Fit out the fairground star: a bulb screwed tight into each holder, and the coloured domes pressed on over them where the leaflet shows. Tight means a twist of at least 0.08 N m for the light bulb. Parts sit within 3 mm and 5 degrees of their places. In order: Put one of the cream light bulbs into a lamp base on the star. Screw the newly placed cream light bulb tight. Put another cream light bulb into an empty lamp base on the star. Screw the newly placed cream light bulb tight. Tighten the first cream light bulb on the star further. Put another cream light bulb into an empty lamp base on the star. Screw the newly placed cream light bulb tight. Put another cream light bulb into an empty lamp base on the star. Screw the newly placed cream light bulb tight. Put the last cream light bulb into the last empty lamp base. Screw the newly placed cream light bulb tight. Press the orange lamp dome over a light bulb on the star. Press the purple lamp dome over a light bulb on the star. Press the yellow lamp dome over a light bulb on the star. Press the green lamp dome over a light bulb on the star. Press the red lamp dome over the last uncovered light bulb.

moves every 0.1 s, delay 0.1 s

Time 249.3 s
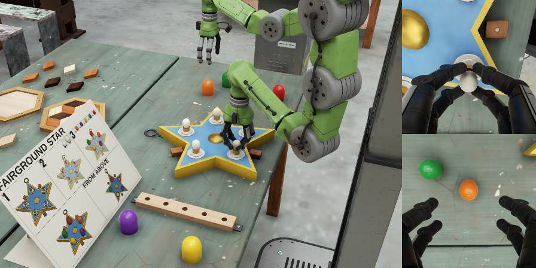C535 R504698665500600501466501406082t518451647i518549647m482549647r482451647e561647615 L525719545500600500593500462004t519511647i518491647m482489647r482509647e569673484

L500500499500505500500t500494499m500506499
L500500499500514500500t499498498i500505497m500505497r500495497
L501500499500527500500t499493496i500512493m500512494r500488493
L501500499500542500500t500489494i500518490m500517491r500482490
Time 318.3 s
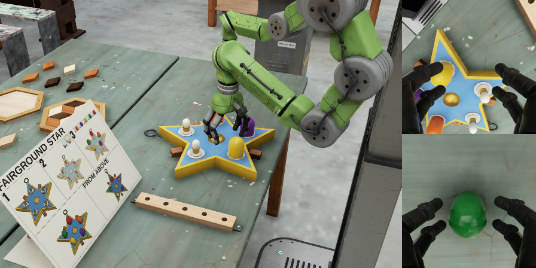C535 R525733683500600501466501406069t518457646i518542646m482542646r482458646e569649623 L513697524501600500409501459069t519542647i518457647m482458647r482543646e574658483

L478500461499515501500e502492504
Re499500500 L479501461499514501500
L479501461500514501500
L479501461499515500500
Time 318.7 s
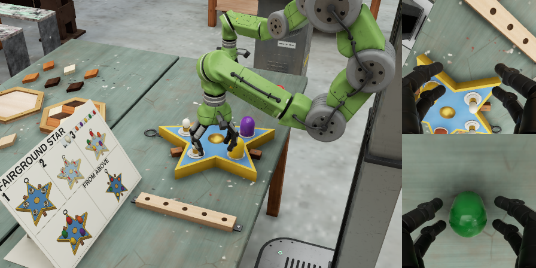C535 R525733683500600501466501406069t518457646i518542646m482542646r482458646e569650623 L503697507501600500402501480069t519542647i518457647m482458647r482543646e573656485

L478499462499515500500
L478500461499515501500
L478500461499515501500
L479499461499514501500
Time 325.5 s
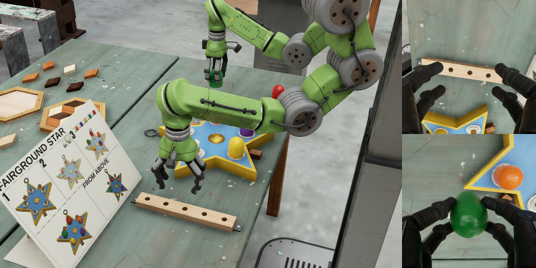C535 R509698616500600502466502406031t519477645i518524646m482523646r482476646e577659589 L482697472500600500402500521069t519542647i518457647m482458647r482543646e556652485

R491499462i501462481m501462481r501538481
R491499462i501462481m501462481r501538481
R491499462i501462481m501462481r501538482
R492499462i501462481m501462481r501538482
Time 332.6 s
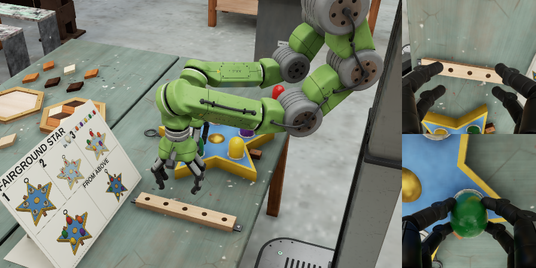C535 R492722546500600501466501406031t519476645i518524646m482523646r482476646e566660569 L482697472500600500402500521069t519542647i518457647m482458647r482543646e556652485

Ri500501500m500501500r500499500
Rt500499500i500501500m500501500r500499500
Rt500499500i500501500m500501500r500499500
Rt500498500i500501500m500501500r500498500
Rt500490500i500509500m500509500r500490500
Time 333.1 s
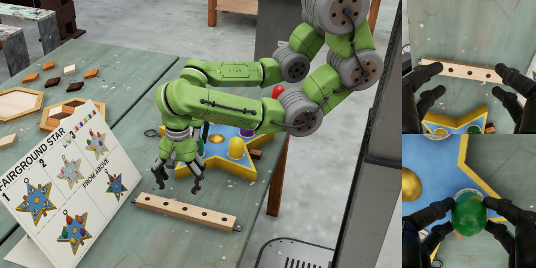C535 R492721547500600501466501406037t519474646i518527646m482526646r482473647e566660569 L482697472500600500402500521069t519542647i518457647m482458647r482543646e556652485

Rt499482500i500517500m500517500r500484500
R501500500t500486501r500486500
Ri500509500m500510500r500492500
Rm500503500
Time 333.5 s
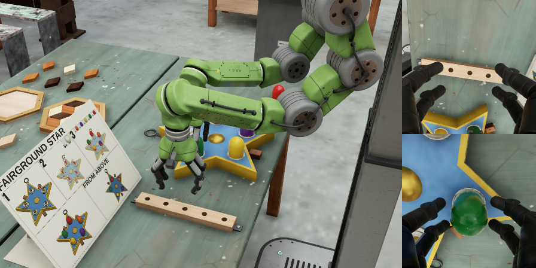C535 R492721546500600501466501406069t519457647i518542646m482542646r482459647e566660569 L482697472500600500402500521069t519542647i518457647m482458647r482543646e556652485

hold
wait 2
R502497501
R501495501
R501491501
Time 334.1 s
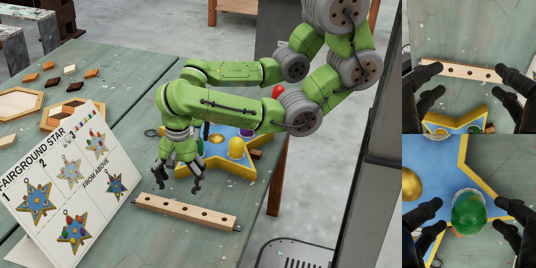C535 R492720546500600501466501406069t519457647i518542646m482542646r482458647e566660569 L482697472500600500402500521069t519542647i518457647m482458647r482543646e556652485

R501487501
R502483501
R502479502
R505475504
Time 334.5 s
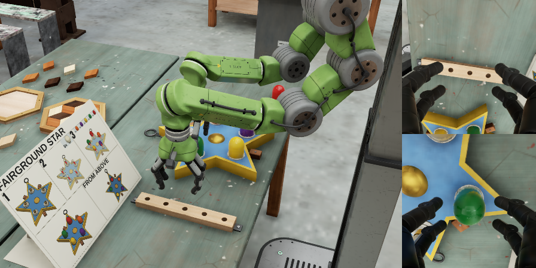C535 R492713547500600501466501406069t519457647i518542646m482542646r482458647e566660569 L482697472500600500402500521069t519542647i518457647m482458647r482543646e556652485

R509475509
R516482519
R522489527
R525494531
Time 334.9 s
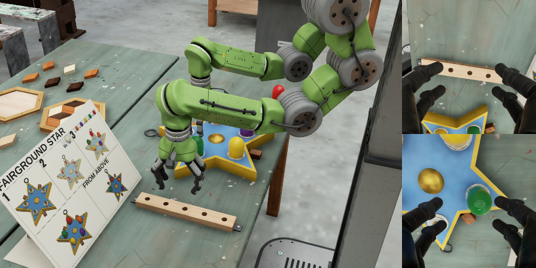C535 R500704556499600500466500406069t519457647i518542646m482542646r482458647e571661573 L482697472500600500402500521069t519542647i518457647m482458647r482543646e556652485

R525496532
R525499532
R525500532
R526500532
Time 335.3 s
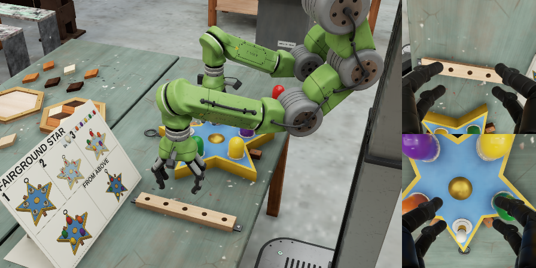C535 R510703570499600500466500406069t519457647i518542646m482542646r482458647e582664578 L482697472500600500402500521069t519542647i518457647m482458647r482543646e556652485

R526500532
R526501531
R525502531
R525502532
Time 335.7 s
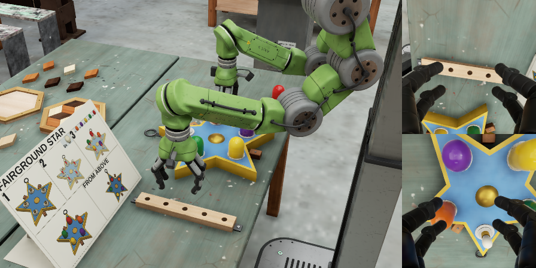C535 R519704582500600500466500406069t519457647i518542646m482542646r482458647e593665580 L483697472500600500402500521069t519542647i518457647m482458647r482543646e556652485

R525501532
R525500531
R525500531
R525501531
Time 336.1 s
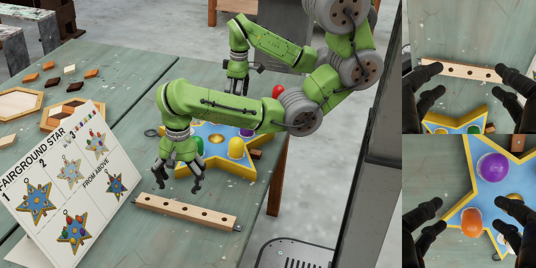C535 R531704597500600500466500406069t519457647i518542646m482542646r482458647e602665580 L483697472500600500402500521069t519542647i518457647m482458647r482543646e556652485

R525500531
R525500531
R526500530
R526500530
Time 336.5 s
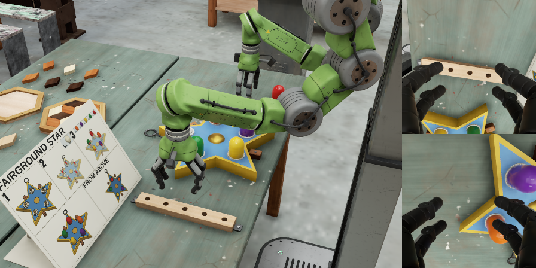C535 R541704609500600500466500406069t519457647i518542646m482542646r482458647e607664577 L482697472500600500402500521069t519542647i518457647m482458647r482543646e556652485

R525500531
R525500531
R525500531
R525500531
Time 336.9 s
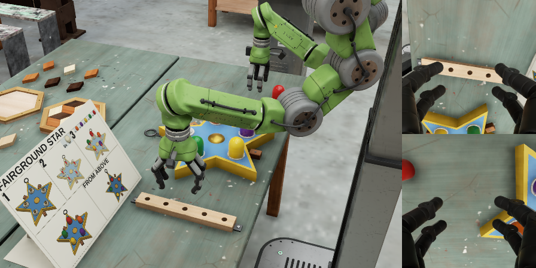C535 R552704623500600500466500406069t519457647i518542646m482542646r482458647e607663574 L483697472500600500402500521069t519542647i518457647m482458647r482543646e556652485

R525500531
R525500531
R524500530
R524501531
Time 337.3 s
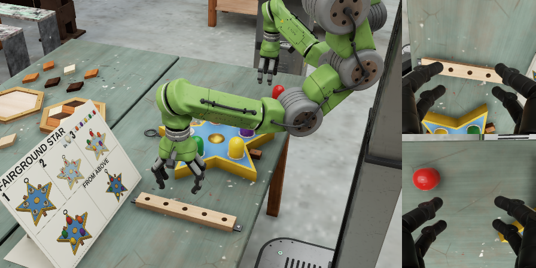C535 R562704636499600500466500406069t519457647i518542646m482542646r482458647e604662576 L483697472500600500402500521069t519542647i518457647m482458647r482543646e556652485

R525505531
R525510530
R523516528
R518523523
